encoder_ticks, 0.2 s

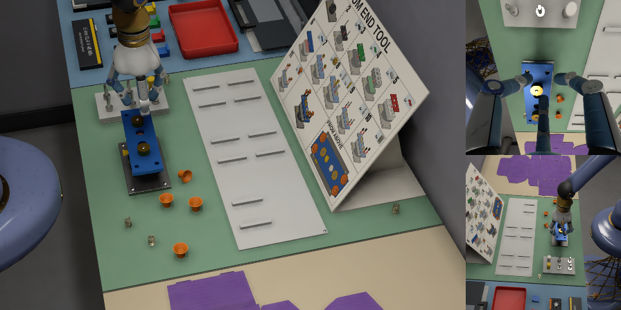R joints -6 14 14 119 -5 48 55, 416 118 115, 0 0 -100, 85 -53 0, 39, tips 0 -27 147, 24 14 146, -23 14 146. Torso joints 539. Base. Camera 231 -1067 1092, 22 69 -69, 95 -30 0
1985,2204,2212,3404,1995,2592,2674,39,0,-27,147,24,14,146,-23,14,146,539,0,0,2048

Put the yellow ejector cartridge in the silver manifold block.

1963,2243,2224,3355,1978,2604,2663,39,0,-28,147,24,14,146,-23,15,146,539,0,0,2048
